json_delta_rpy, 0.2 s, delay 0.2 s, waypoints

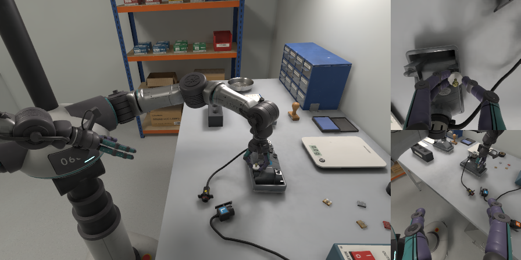R 226 80 223, 11 78 -61, 99 -3 13, 83, tips 0 -50 96, 8 49 97, -8 49 97. L 398 390 71, -1 0 -100, -85 -53 1, 16, tips 0 14 96, 8 -13 97, -8 -13 97. Camera 659 -64 528, -64 55 -54, 68 73 -5

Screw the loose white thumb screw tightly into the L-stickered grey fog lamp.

{"right": {"position": {"x": 0.1, "y": 0.5, "z": 0.1}}, "left": {"position": {"x": -0.2, "y": 0.4, "z": 0.1}, "rotation": {"roll": 0.0, "pitch": 0.0, "yaw": -2.4}, "grip": 0.22, "thumb": {"thumb_x": 0.0, "thumb_y": 0.8, "thumb_z": -0.1}, "index": {"index_x": 0.0, "index_y": -2.4, "index_z": -0.1}, "middle": {"middle_x": 0.0, "middle_y": -2.3, "middle_z": 0.0}}}
